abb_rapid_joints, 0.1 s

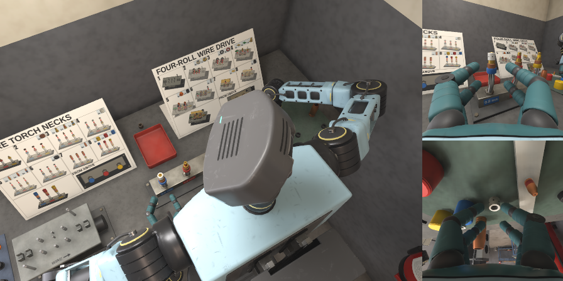R joints 51 67 -81 98 -89 82 -42, 327 -314 29, -41 15 -90, -34 -94 0, 26, tips 19 -21 131, 19 21 131, -19 21 131, -19 -21 131. L joints 29 56 -121 112 -101 -91 -141, 290 150 120, 90 -38 22, -39 -92 0, 42, tips 19 29 131, 19 -30 132, -19 -29 131, -19 29 131. Torso joints 779. Base. Camera -88 165 1079, 45 -23 -86, -49 -87 -2
T_ROB_R: MoveAbsJ [51.0,67.1,-81.2,98.2,-88.9,82.0,-42.1], vmax, fine, tool0;
T_ROB_R: g_MoveTo 26.0;
T_ROB_R: Set_thumb [18.5,-21.0,131.3];
T_ROB_R: Set_index [18.6,21.2,131.0];
T_ROB_R: Set_middle [-18.6,20.7,131.2];
T_ROB_R: Set_ring [-18.6,-20.8,131.2];
T_ROB_L: MoveAbsJ [29.3,55.6,-120.6,111.8,-101.3,-91.2,-140.7], vmax, fine, tool0;
T_ROB_L: g_MoveTo 42.2;
T_ROB_L: Set_thumb [18.6,28.8,131.1];
T_ROB_L: Set_index [18.6,-29.6,131.5];
T_ROB_L: Set_middle [-18.6,-28.6,131.4];
T_ROB_L: Set_ring [-18.6,28.9,131.1];
Set_torso [778.6];
Set_base [0.0,0.0,0.0];

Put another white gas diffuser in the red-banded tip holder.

T_ROB_R: MoveAbsJ [50.6,66.7,-81.3,97.5,-89.1,81.5,-42.4], vmax, fine, tool0;
T_ROB_R: g_MoveTo 25.5;
T_ROB_R: Set_index [18.6,20.8,131.4];
T_ROB_R: Set_ring [-18.6,-21.1,131.3];
T_ROB_L: g_MoveTo 41.9;
T_ROB_L: Set_index [18.6,-29.2,131.5];
T_ROB_L: Set_middle [-18.6,-28.4,131.1];
T_ROB_L: Set_ring [-18.6,29.2,131.1];
Set_base [-0.1,0.0,0.0];
